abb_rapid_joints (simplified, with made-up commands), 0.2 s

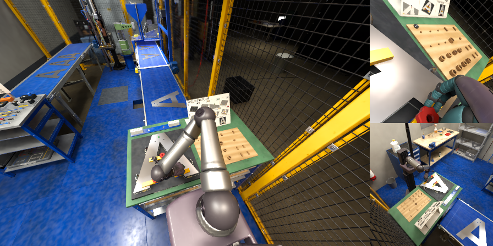R joints 14 78 55 127 77 -92 0, 343 86 89, 1 0 -100, 40 -92 0, 33, tips 16 21 124, 23 68 125, 5 70 125, -10 43 56, -22 42 51. Torso joints 860. Base. Camera 19 132 896, 66 -20 -72, -29 -96 0
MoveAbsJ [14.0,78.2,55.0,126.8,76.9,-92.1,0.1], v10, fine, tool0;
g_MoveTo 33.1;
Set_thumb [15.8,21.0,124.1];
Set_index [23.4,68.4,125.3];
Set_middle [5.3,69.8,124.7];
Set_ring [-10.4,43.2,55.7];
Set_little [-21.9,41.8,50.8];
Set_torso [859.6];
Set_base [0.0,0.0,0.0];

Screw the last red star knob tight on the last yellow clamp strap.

MoveAbsJ [17.0,82.3,60.5,115.5,95.9,-95.1,17.7], v300, fine, tool0;
g_MoveTo 18.2;
Set_thumb [20.2,56.2,111.7];
Set_index [21.3,51.5,119.6];
Set_middle [5.3,57.8,120.4];
Set_ring [-10.6,42.9,55.6];
Set_little [-21.2,40.9,51.6];
Set_base [0.0,-0.2,0.0];
